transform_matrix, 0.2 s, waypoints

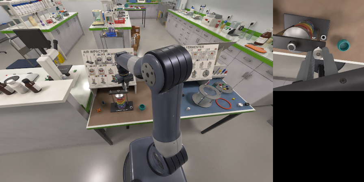R 488 176 265, 0 0 -100, 43 -90 0, 19. Base. Head -6 49. Camera 18 146 751, 65 -7 -75, -11 -99 0
matrix: 0.905 0.426 -0.002 0.488 0.426 -0.905 0.002 0.176 -0.001 -0.003 -1.000 0.265; gripper: 0.019
base: 0.000 0.000 0.000
head: -0.106 0.855

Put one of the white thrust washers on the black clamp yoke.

matrix: 0.905 0.426 -0.003 0.484 0.426 -0.905 0.002 0.175 -0.001 -0.003 -1.000 0.260; gripper: 0.014
